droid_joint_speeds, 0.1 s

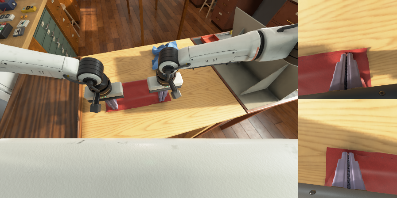R joints 90 21 -110 103 -100 71 -106, 426 -63 17, 9 -2 -100, -18 98 -3, 2. L joints 96 40 -118 121 -104 67 -87, 380 165 17, 8 2 -100, -18 98 0, 2. Torso joints 357. Base. Head 0 60. Camera 136 0 509, 50 0 -87, 0 -100 0

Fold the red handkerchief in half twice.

[-0.02, 0.08, 0.02, 0.02, 0.01, -0.08, -0.13, 1.00, -0.02, 0.00, -0.01, 0.00, -0.03, -0.01, 0.02, 1.00, -0.001, 0.000, 0.000, 0.00, 0.00, 0.00]
